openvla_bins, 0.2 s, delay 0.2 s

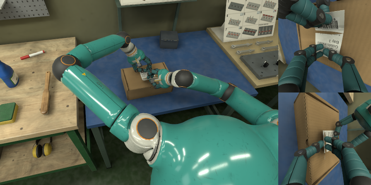R 61 -71 896, -50 -7 87, -16 -97 -17, 0, tips 0 -9 145, 12 7 146, -12 8 146. L 36 -123 950, 47 48 74, -85 48 23, 0, tips 0 4 141, 12 -11 147, -12 -11 147. Base. Camera 1608, 3 -63 -78

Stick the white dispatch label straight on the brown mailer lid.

128 126 127 128 128 128 61 128 122 128 128 130 128 128 130 128 128 128 128 128 128 128 60 128 131 128 128 128 128 128 128 128 128 128 128
